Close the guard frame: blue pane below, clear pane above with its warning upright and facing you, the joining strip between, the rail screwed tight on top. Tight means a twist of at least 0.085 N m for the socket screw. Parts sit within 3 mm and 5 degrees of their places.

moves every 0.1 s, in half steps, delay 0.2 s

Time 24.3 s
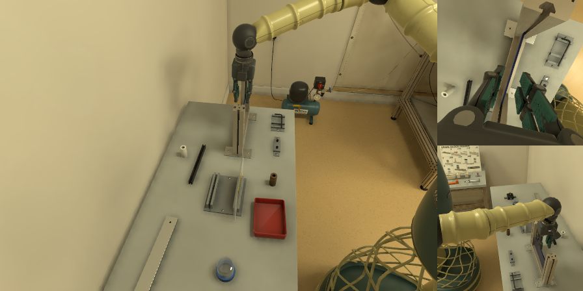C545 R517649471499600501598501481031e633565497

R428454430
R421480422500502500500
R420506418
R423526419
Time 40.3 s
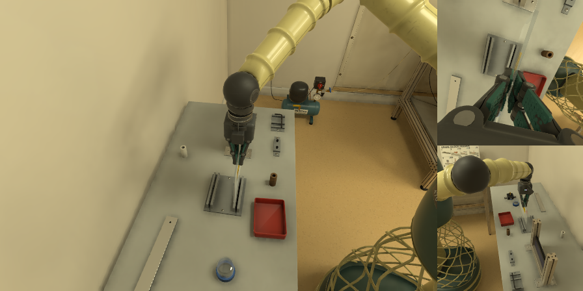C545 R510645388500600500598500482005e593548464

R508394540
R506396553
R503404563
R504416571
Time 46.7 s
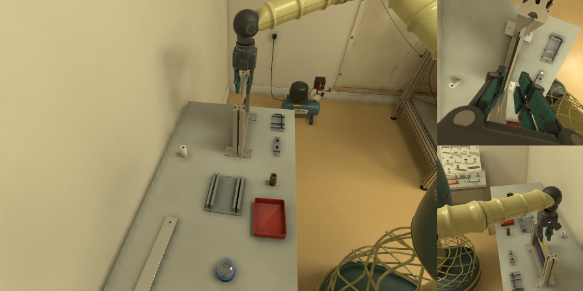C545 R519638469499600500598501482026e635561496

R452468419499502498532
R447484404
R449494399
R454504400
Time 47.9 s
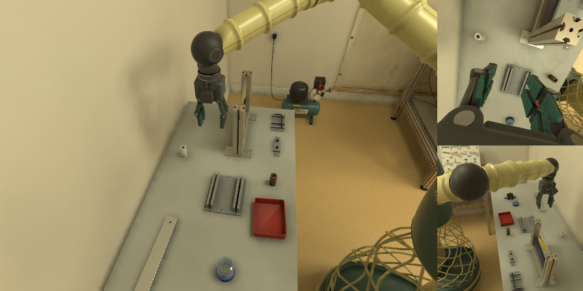C545 R489635413500600500598500480058e595551468

R452528407
R450530407499502503500
R449534404
R448534402
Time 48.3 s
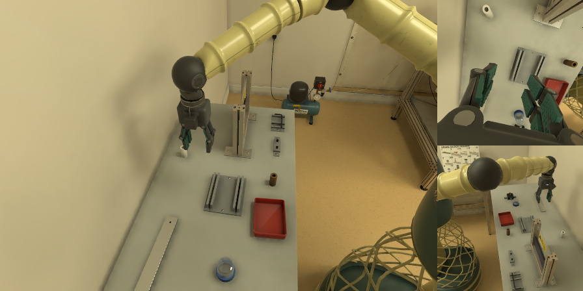C545 R479642393500600501598500479058e580554454

R448534402
R451538405498502501500
R453542409
R451544409
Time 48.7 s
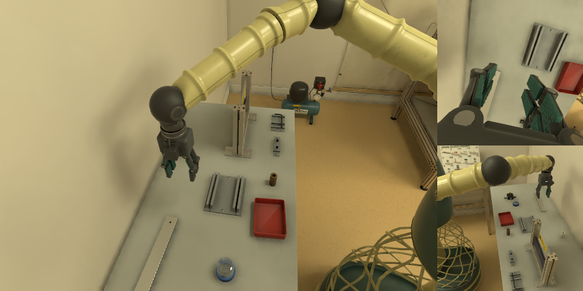C545 R467649372500600500598500478058e566560438

R449542410501500502500
R451548411
R456554412501502502500
R460558417
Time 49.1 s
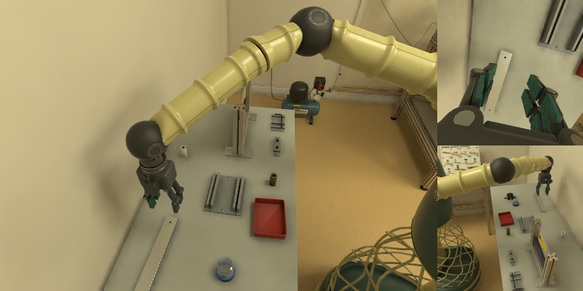C545 R457658352501600500597499477058e555570419

R462558422
R468562439
R477566459
R490566482
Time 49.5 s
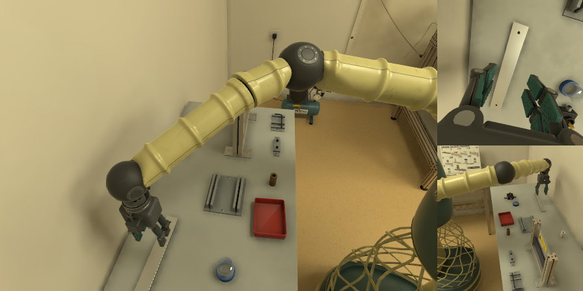C545 R448671335501600500597499476058e547583400

R497564497
R499550504e497524497
R501536502e499514496
R500518500
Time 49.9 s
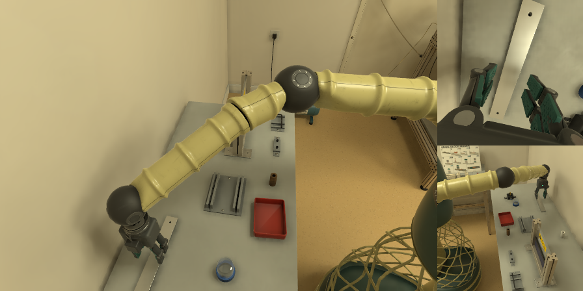C545 R446685331501600500597499476058e544594392

hold
hold
hold
R500500500500502500500
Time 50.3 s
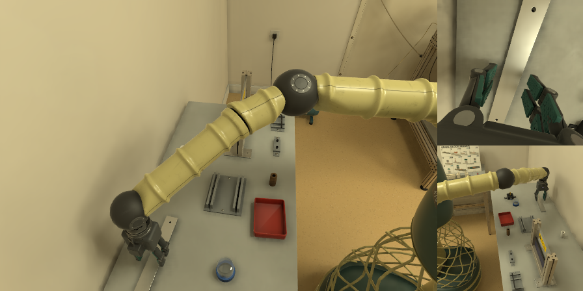C545 R446688331500600500597500476058e544596391

hold
R500506500
R502520499
R502530499
R502530499
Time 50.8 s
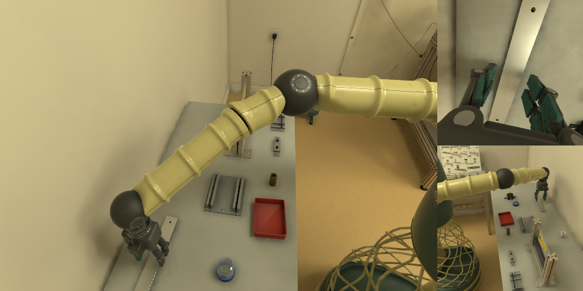C545 R446689331500600500597500475058e544596391

R500520500
hold
R500502500
R502500499500500500460
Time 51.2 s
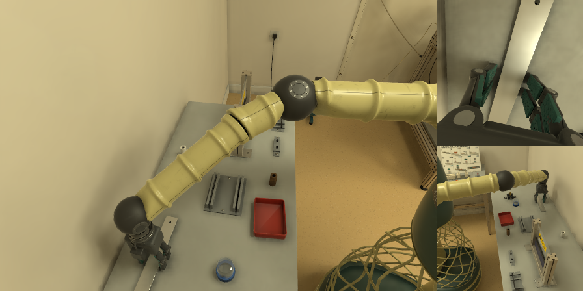C545 R446695331500600500597500475058e544600390

R502500499500500500460
R500498500500500500460
R500498500500500500460
R500498500500500500490
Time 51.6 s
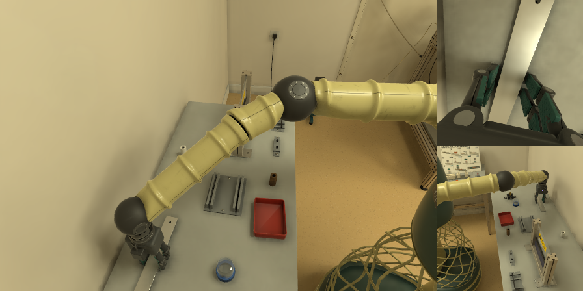C545 R446695331500600500597500475042e544600391

R500498500500500500490
R500498500500500500490
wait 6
R501498502
hold
hold
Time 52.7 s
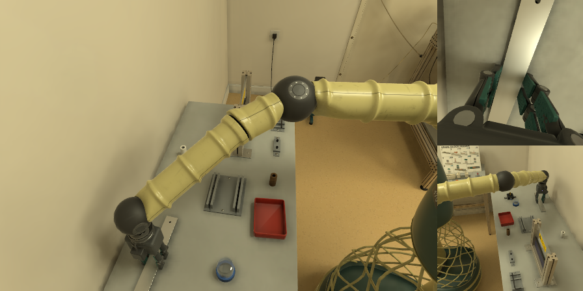C545 R446695331500600500597500475040e544600390

hold
R502476499
R504450499
R502428499
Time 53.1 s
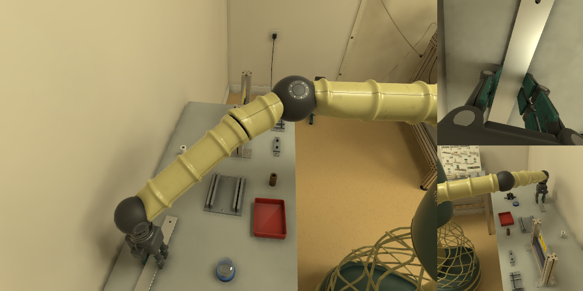C545 R446695331501600500597499475040e544600391

R502422499
R501430502
R501448502
R502472499
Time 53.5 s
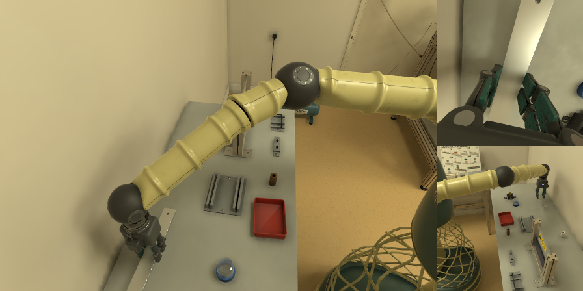C545 R447680331500600500597500475040e545592393

hold
hold
R500498500
R501494504
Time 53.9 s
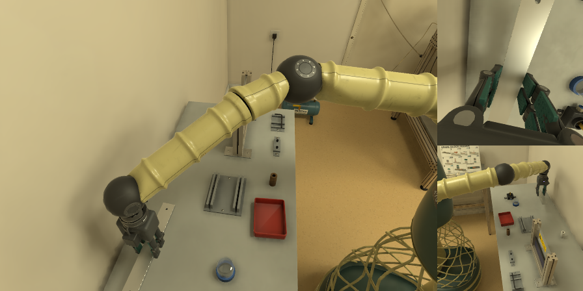C545 R447675331500600500597500475040e545588394

R511484519
R521470541e513460548
R532458567e520444576
R543450585e529442594
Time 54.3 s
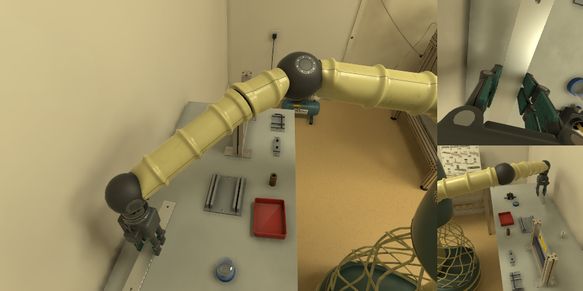C545 R448674334500600500597500475040e546587396

R547450590500498500500e535444598
R549454591499498498500e540450596
R549452591e545452590
R552452592e549456589
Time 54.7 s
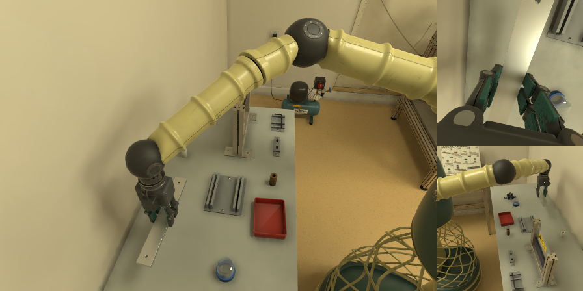C545 R457664351499600500597501476040e552575414

R549454591499498498500e549460584
R547456591
R547460591
R546456594
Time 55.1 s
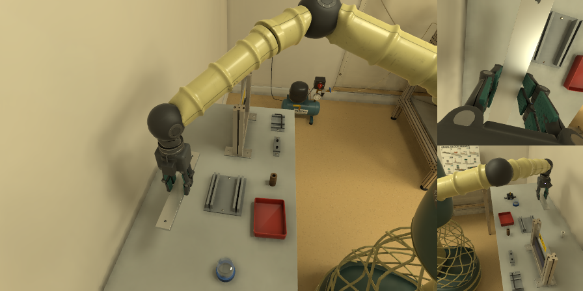C545 R468655371500600499597500477040e562564433

R546456594501498497500
R545458592
R546460594
R549460595500498500500
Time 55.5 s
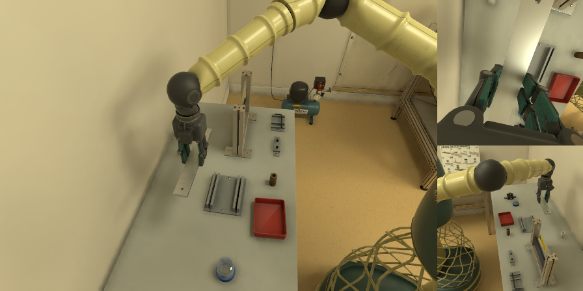C545 R478646390500600499598500478040e575558450

R549460597
R547460598
R545460597
R546460594501498497500
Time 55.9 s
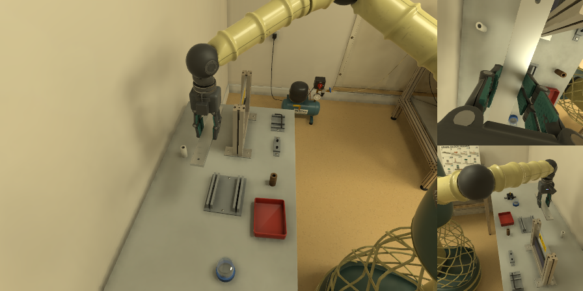C545 R488638411499600499598500479040e590554465

R548462593
R552466592
R551470590
R549474591
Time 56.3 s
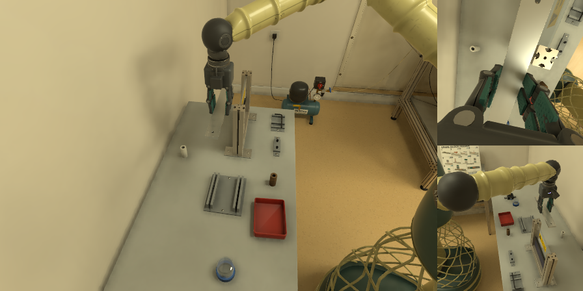C545 R498631431500600500598500480040e605552477

R545480592
R546484594500498500500
R546492598
R544502595
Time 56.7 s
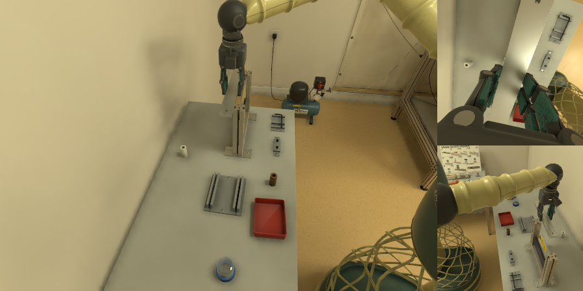C545 R509626450500600499598500480040e620553486

R536522570501498497500
R525538542
R512540517
R503530503
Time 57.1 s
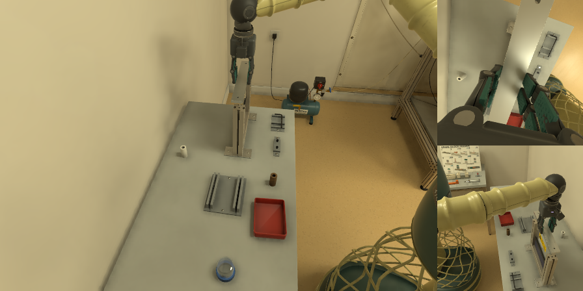C545 R518629468500600499598499482040e633557494

R499514498
hold
R501498497
hold
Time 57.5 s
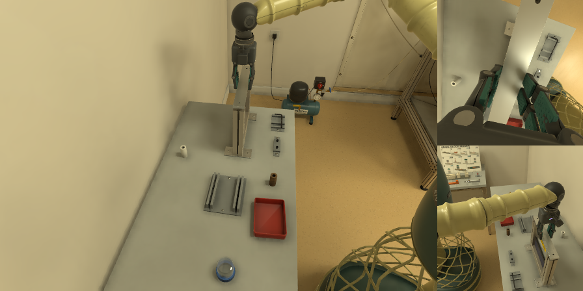C545 R518635469501600500598499482040e634560495

hold
R499496498
hold
R499496496
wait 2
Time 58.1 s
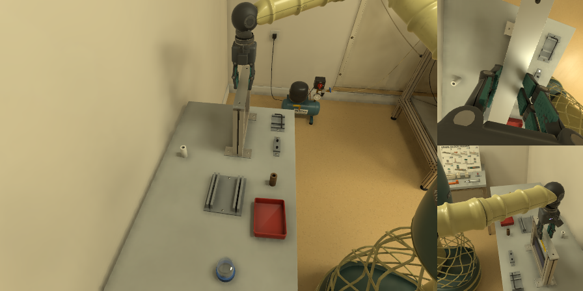C545 R518635469501600500598499482040e634560495

hold
R501502497
R501510497
R501512497
R501510497
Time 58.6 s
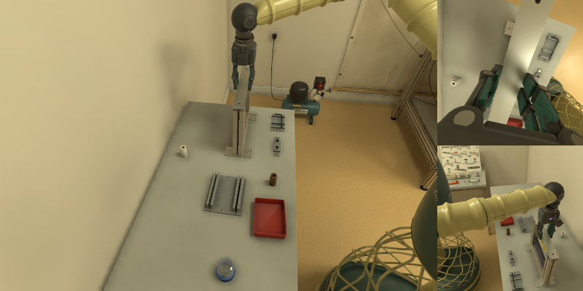C545 R518636469501600500598499482040e634560495

hold
R501500497500502500500
hold
hold
